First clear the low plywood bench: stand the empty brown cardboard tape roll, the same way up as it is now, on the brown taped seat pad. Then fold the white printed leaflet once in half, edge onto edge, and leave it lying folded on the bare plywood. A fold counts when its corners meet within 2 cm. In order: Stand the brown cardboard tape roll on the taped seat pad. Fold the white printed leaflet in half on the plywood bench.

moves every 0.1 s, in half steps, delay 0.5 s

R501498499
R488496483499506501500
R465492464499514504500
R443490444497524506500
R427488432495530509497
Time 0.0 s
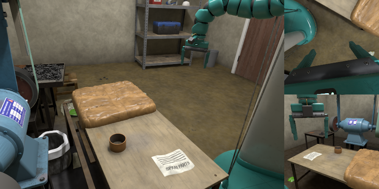C527 R573573486500600500409500541110e617498454

R418484424493532510500
R417484422493532510500
R417484422495534509500
R418484424495534509500
R418484424493532510500e443520447
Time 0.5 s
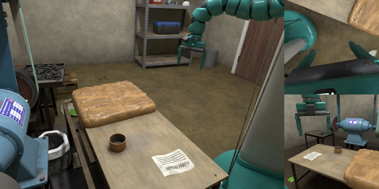C527 R564571477497600499415498553107e614500451

R418484424493532510497
R418484424495534509500
R418484424495534509500
R417482425493532510500
R419482425495532512500
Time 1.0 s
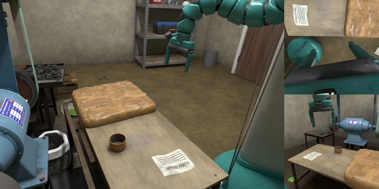C527 R542567457488599496435495576107e602505440

R419482425496532510500
R418482424495532509497
R417482425493532510500
R418482427495534512500
R425484431496532510500
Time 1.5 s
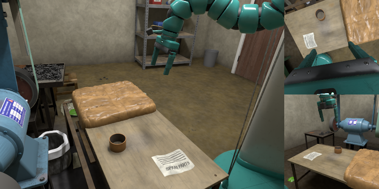C527 R520563437479598496461495592104e587508425

R435486437496528507500
R447486451496522507500
R461488466497514506500
R479494481499508504500
hold
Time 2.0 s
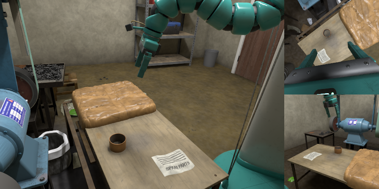C527 R498559418470595500491498600101e572507409

hold
hold
hold
hold
hold
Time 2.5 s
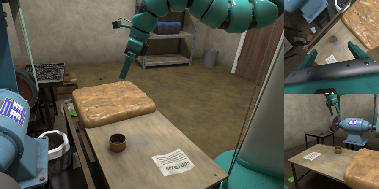C527 R487557408466594502507500600101e563505399

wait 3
R503502500e497504494
R503512500e497512494
R503522500e496524499
R501530501e496534502
R501538501e496542502
R501548501e497546500
R503554500e499548501
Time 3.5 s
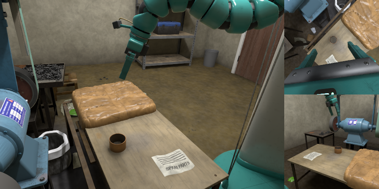C527 R487557408466594502506500600101e564505398

R501548499e499544501
R500540500e499540501
R500534500e497538500
R501534501e497540500
R501538501e496542502
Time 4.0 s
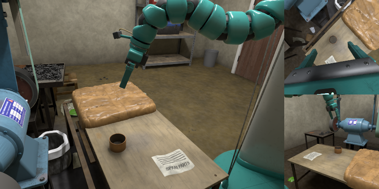C527 R487567408466594502506500600101e564514398

R501542501e497542503
R501540499e499540501
R501536499e497540500
R501538501e497542500
R501540501e496542502
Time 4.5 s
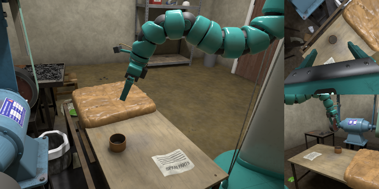C527 R487579408466594502506500600101e564525398

R503538500e496540502
R501536499e497540500
R500538500e497542500
R501542501e496544502
R501544501e499544501
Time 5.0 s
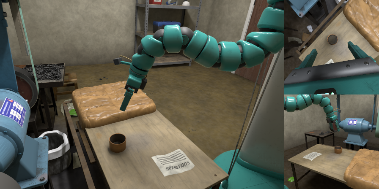C527 R487590408466594502506500600101e564536398

R503542500e499542501
R501538499e499540501
R501536499e497540500
R500540500e497542500
R501540501e496542502
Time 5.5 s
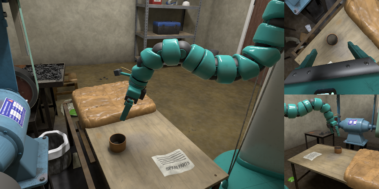C527 R487601408466594502506500600101e564548398

R501538501e499540501
R503532500e497538500
R501526499e496536502
R500518500e496526502
Re496512502
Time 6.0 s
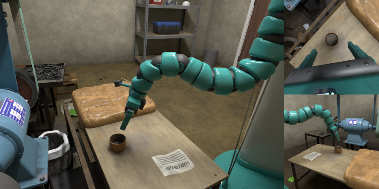C527 R487612408466594502506500600101e564559398

R503502500
hold
hold
hold
R493526499
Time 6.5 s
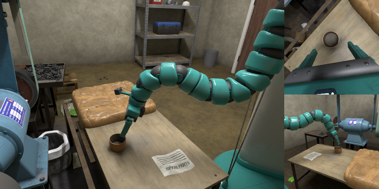C527 R487620408466594502506500600101e564568398

R486552498
R482562499
R484562499
R480554501
R483550501
R486538501
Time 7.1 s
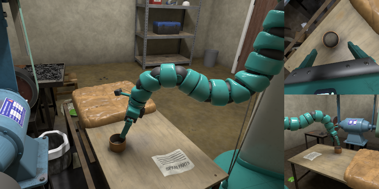C527 R487623408466594502506500600101e563569398

R489528500
R494516500
hold
hold
R499496501500500500497
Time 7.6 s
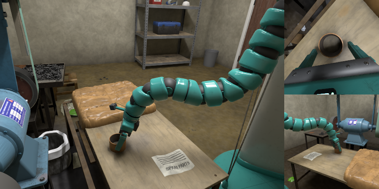C527 R482639408467594502506500600101e559572400

hold
hold
hold
R500498500501500501497
hold
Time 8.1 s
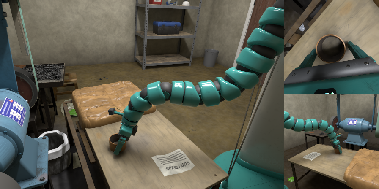C527 R481643408466594502506500600101e557573400

R501498499500500500497
hold
R500498500499500501497
hold
R501498501500500500497
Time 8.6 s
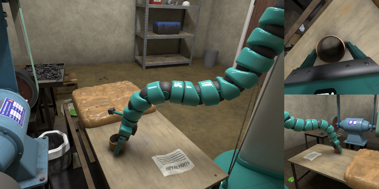C527 R480643408466594502506500600095e557573400

hold
R500498500500500500497
hold
R500498500500500500497
hold
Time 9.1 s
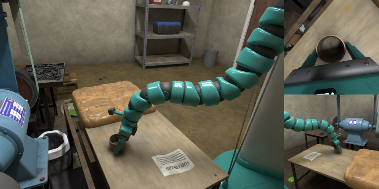C527 R480643408466594502506500600089e557573400

R501498499500500500497
hold
R501498501500500500497
hold
R500498500500500500497
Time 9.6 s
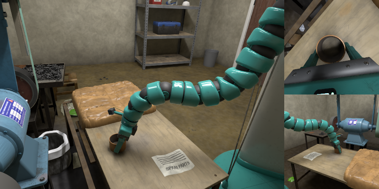C527 R480643408466594502506500600080e557573400

hold
hold
hold
R501468501
R501436501
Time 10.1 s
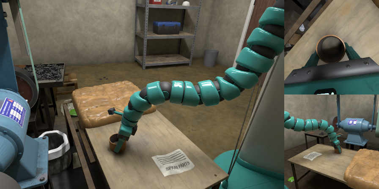C527 R480643408466594502506500600075e557573400

R503414506
R502406515500502500500
R504412539500508500500
R505428565500512500500e488476527
R507454589500516497500e484480540
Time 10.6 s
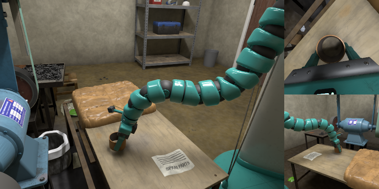C527 R480639408466594502506500600074e557572400

R508478603500520497500
R511492609500522497500
R512498610500520500500
R510498610500520500500
R508498609500520500500
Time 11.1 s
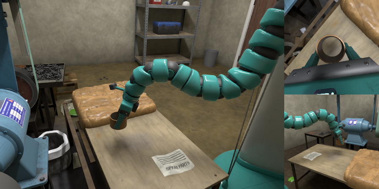C527 R481617418465594504512500599074e557566403

R507496610501522501500
R508496609501522501500
R510498607500520500500
R507496607500520500500
R508496609501520501500
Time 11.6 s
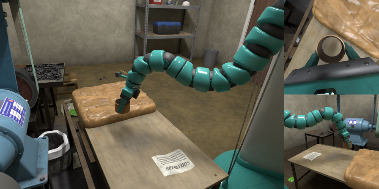C527 R482616446468594510531500595074e555563418

R511502603501520501500
R506520579501516501500
R505542548500510500500
R505554521
R502548507
